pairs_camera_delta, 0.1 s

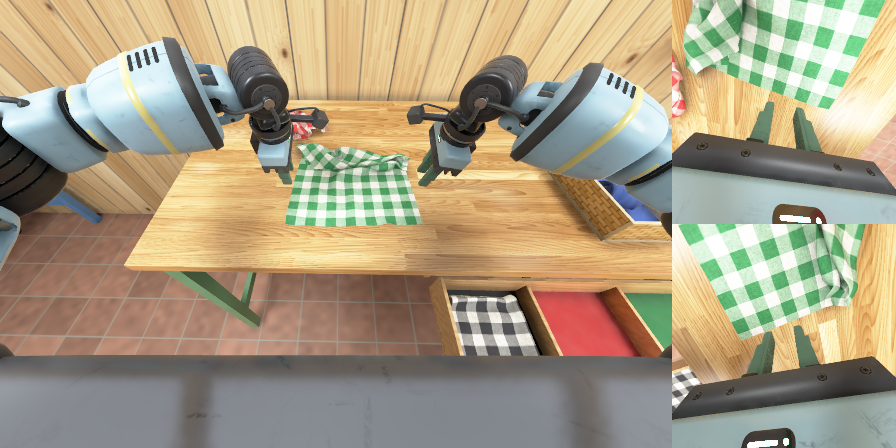R 205 -114 521, -13 41 90, 8 -90 42, 28. L -111 -117 513, 0 40 92, -1 92 -40, 28. Base. Head 0 55. Camera 1248, 0 -57 -82

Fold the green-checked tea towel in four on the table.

R: position x=-4 y=+22 z=-4 rotation rx=-1.8 ry=+0.7 rz=-6.9 | L: position x=+2 y=+27 z=-7 rotation rx=-3.7 ry=+0.0 rz=+0.0 | base forward=+0 left=+0 turn_left=+0.0
